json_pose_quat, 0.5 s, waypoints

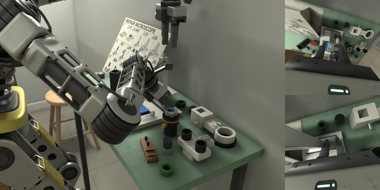R 484 -137 43, 61 4 -79, 7 -100 0, 21. L 505 -91 251, 0 0 -100, 8 -100 0, 40. Base. Camera 78 -847 484, 36 82 -44, 92 -40 -1
{"right": {"position": [0.484, -0.137, 0.043], "rotation": [0.011, -0.945, -0.036, -0.324], "gripper": 0.021}, "left": {"position": [0.505, -0.091, 0.251], "rotation": [0.000, 0.999, 0.042, -0.001], "gripper": 0.040}, "base": [0.000, 0.000, 0.000]}

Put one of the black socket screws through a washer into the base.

{"right": {"position": [0.448, -0.146, 0.069], "rotation": [0.028, -0.946, -0.091, -0.309], "gripper": 0.018}}
